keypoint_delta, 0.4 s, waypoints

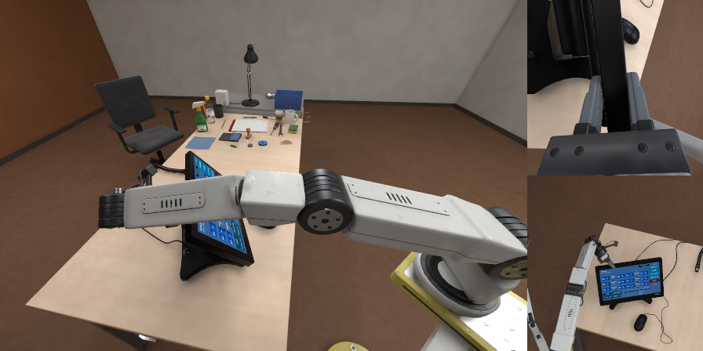R -196 399 355, 31 69 65, 79 -57 24, 23. Camera 708, 0 63 78, 100 0 0

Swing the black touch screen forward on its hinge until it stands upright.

R509502504512492502477519491
